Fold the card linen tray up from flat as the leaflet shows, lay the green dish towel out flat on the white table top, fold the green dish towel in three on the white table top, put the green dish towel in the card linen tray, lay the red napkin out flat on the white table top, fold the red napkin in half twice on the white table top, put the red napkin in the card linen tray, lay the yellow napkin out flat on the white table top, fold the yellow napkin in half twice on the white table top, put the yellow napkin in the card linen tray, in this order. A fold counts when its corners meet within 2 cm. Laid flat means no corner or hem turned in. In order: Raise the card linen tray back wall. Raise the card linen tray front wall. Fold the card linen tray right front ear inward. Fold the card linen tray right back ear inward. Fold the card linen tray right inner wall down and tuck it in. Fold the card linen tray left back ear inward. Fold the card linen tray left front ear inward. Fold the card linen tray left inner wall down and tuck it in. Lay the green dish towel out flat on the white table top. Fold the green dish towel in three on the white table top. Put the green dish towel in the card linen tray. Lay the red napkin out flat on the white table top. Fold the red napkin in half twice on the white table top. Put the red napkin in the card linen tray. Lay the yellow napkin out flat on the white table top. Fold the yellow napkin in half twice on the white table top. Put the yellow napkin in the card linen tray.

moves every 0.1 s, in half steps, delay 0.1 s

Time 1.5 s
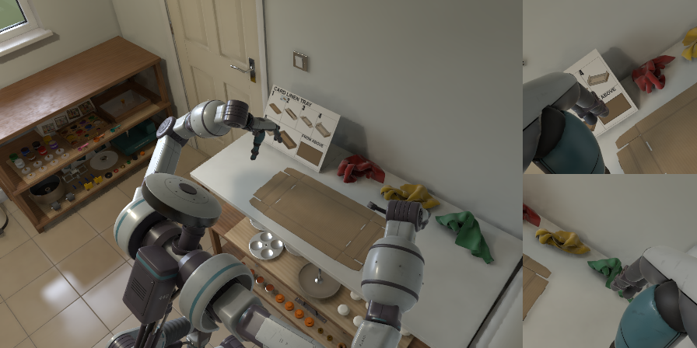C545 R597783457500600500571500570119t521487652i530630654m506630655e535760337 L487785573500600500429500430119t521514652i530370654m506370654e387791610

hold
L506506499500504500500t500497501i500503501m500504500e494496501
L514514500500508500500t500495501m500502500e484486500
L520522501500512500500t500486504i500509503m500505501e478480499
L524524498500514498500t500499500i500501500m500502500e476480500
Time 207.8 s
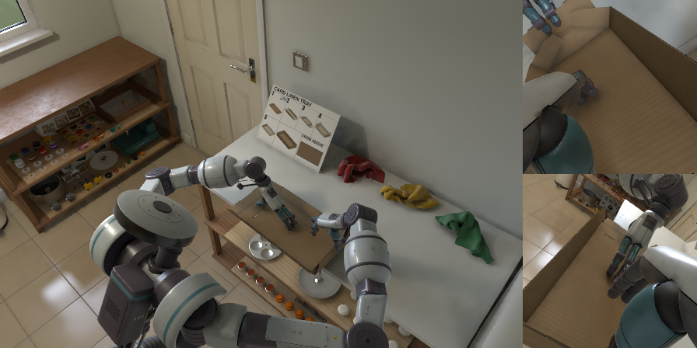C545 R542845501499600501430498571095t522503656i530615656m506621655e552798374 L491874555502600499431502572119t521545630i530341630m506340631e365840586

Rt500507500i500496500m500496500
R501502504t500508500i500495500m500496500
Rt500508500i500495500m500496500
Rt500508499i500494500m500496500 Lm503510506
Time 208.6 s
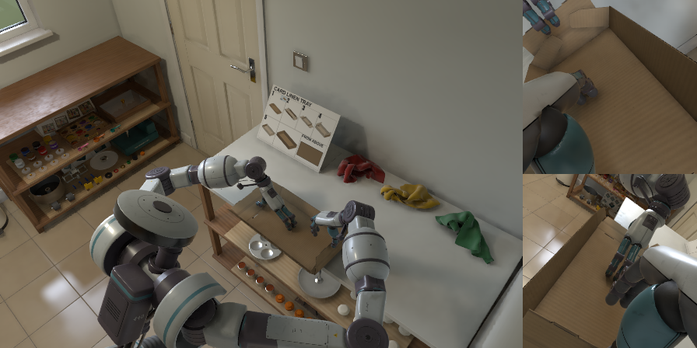C545 R541844502500600500430500571068t522518655i530602656m506611655e552798376 L491874555502600500431501572119t521545630i530341630m506340631e366840586

R499502508498500498500t499488499i500506500m500497501
R496502511t499482499i500510500 Lm503511507
R492502513t499479499 Lt500495504
R492502513t499488499m500501500
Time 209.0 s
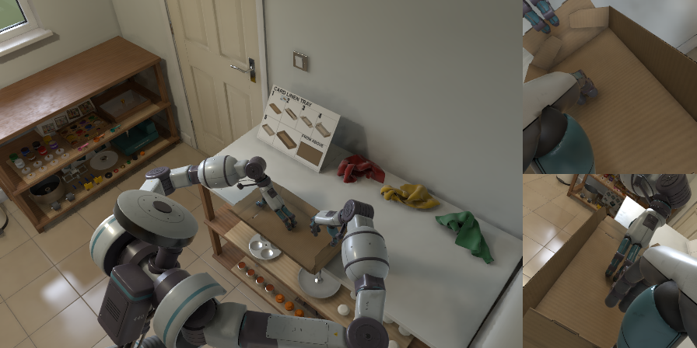C545 R540844503500600499430501571069t522514653i530602655m506605655e552798377 L491874555502600500431501572119t522544630i530341630m506339631e366840586

R492502513498500498500
R492502513t500499500
R490504516t500503501
R491506518498500498500t500505501
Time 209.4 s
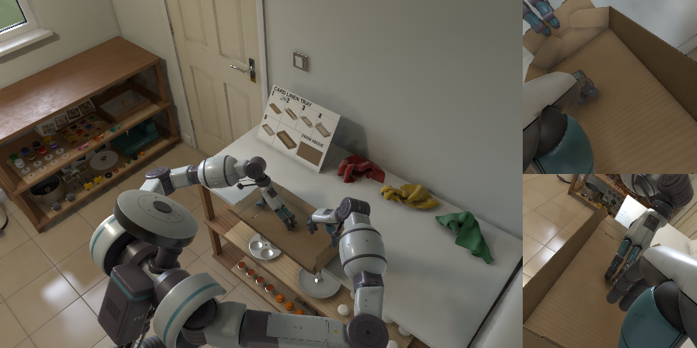C545 R538844505501600498430502571083t521502652i530605655m506606655e553797380 L491874555502600500431501572119t521545630i530341630m506340631e366840586

R491510518t500506501
R490514516498500498500t500507501e502494512
R492516513498500498500t500507500
R492514511498500498500t500507500
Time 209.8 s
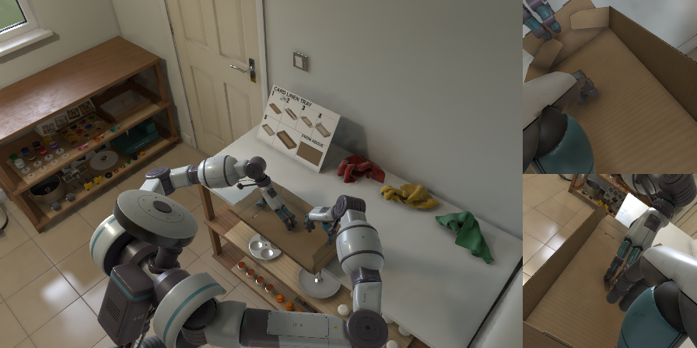C545 R536845508503600497430504571080t521505653i530605655m506606655e553797383 L491874555502600500431501572119t521545630i530341630m506340631e366840586

R494516511498500498500t500506500
R495516509t500505500
R497516507498500498500t501505500
R499514506
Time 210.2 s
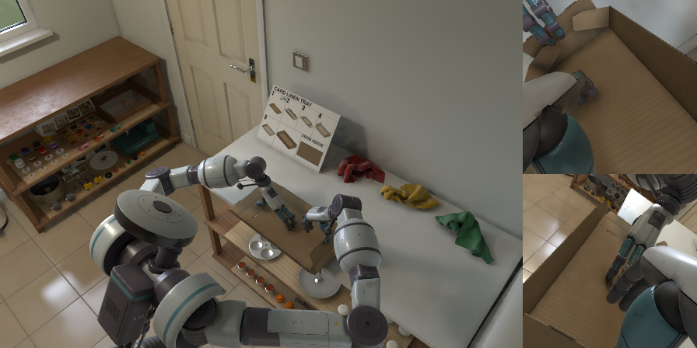C545 R534847510504600495430506571075t521510653i530605655m506606655e554797385 L491874555502600500431501572119t521545630i530341630m506340631e366840586

R499512504
Lm503511508
R502506502
hold
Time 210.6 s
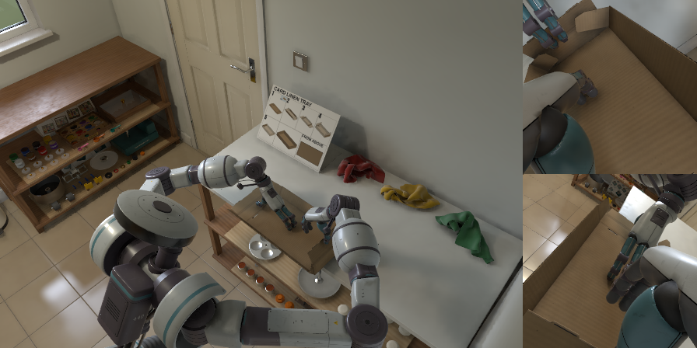C545 R533849510505600494430508571074t521511653i530605655m506606655e554797386 L491874555502600500431501572119t521545630i530341630m506340631e366840586

R504504501t501502500 Lm503511507
R509498493505500503500
R515492481507500507500i500501500m500501500
R520488473510500511500t501501501
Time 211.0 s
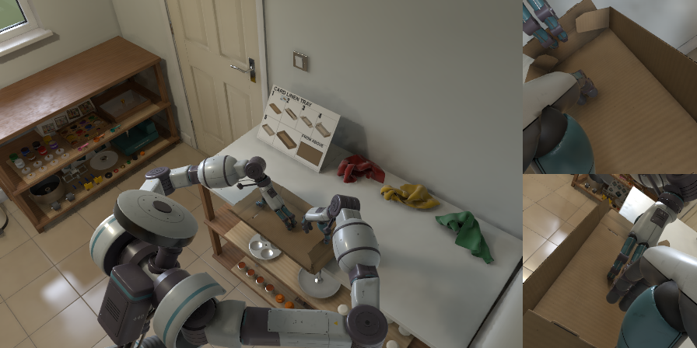C545 R534848510505600495430507571073t521511653i530605655m506606655e554797385 L491874555502600499431502572119t521545630i530341630m506339632e365840586

R520486471510500513500t501500501 Lm503511506
R519490467512500512500t501499501i500501500
R517492465512498514500t501499500m500501500e488506447
R516496459512492514500t501498500i500502500m500502500
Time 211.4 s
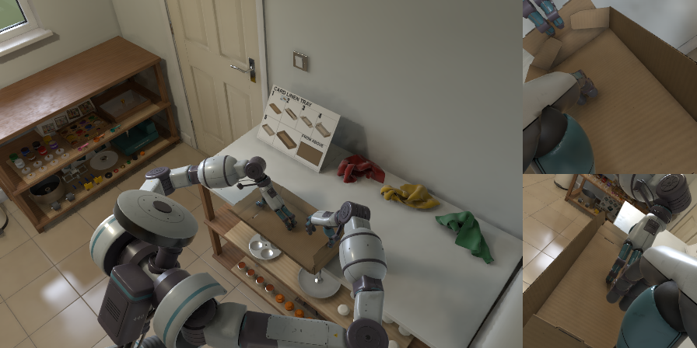C545 R537845503497600503430496571075t521510654i530606655m506606655e552799375 L491874555502600499431502572119t521545630i530341630m506340632e365840586

R517500455513488516500t501497500i500503500m500503500
R516506449513484518500 Lm503510506
R516504447513482518500t500497500i500502500m500502500
R512504446513482518500t500497499i500502500m500502500
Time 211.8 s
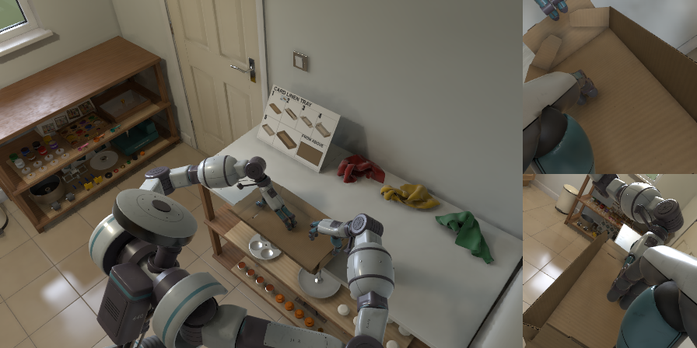C545 R539844494486598512426481564081t522507654i530609655m506609655e549802365 L491874555502600499431502572119t521545630i530341630m506340631e365840586

R508506444513482520500t499497500i500503500m500503500
R508514446511480521500t499498500
R509518450509480519500m500502500e493510479
R506524457509482517500t500499500i500501500m500502500
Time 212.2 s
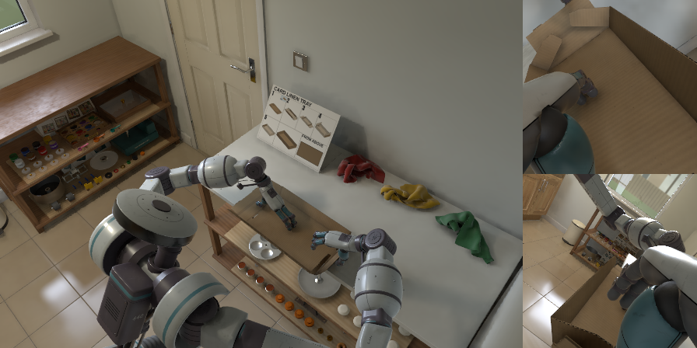C545 R540845482471594520422465552088t521504654i530612655m506612655e546806357 L491874555502600500431502572119t521545630i530341630m506340631e365840586

R505528465507484517500t500498500i500502500m500502500
R502530475504486514500
R498534484502488510500i500502500m500502500
R496534488501490506500m500501500
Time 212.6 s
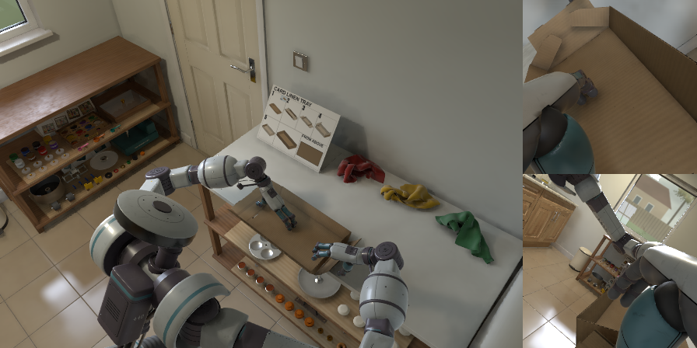C545 R540849474459589521421454540091t521502654i530614655m506614655e545808354 L491874555502600500431502572119t521545630i530341630m506340631e366840586

R496534488501490506500
R499522494
hold
hold
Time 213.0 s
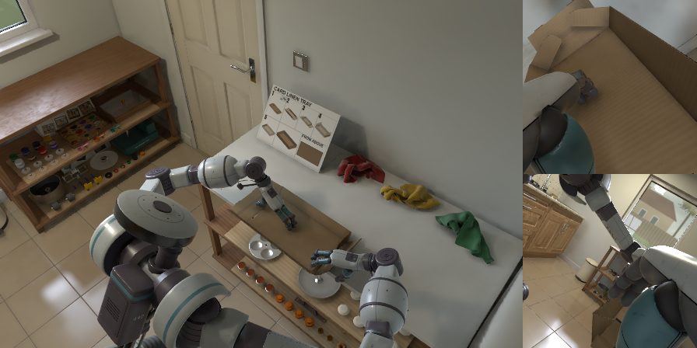C545 R539855471454587520421450534093t521501654i530614655m506615655e545811355 L491874555502600500431502572119t521545630i530341630m506340631e366840586

hold
hold
L498516498
L498500498t500494505m502510506
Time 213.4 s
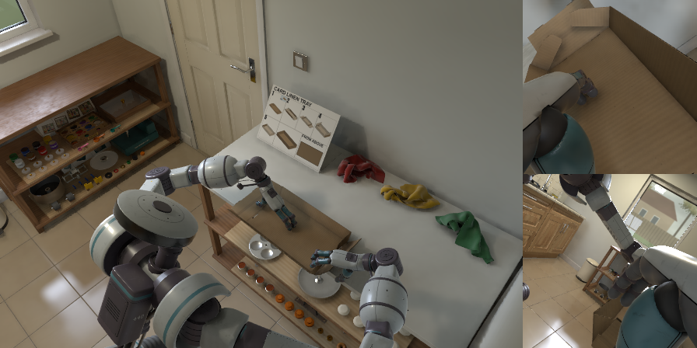C545 R539855471454587520420450535093t521501654i530614655m506615655e545811355 L491874555502600500431502572119t521545630i530341630m506340631e366840586

L498490498
L500482498m502508504
L509478491t500502499m501504502
L516476483t500505496m499496497
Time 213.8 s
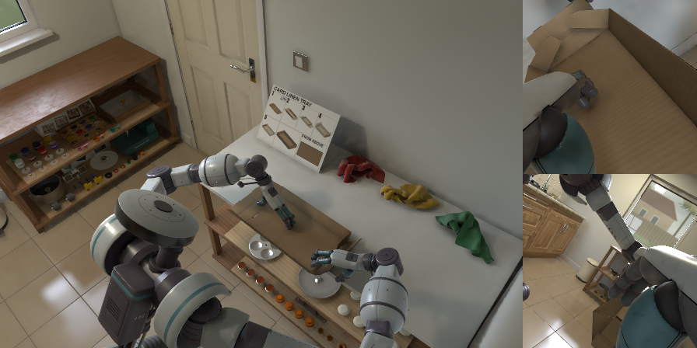C545 R539855472454587519420450535093t521501654i530614655m506615655e545811355 L491871555499600500431499573119t521539634i530341630m508349637e367839586

L514486486m498492495
Lt500503497m498492495e506490501
R500502500
hold
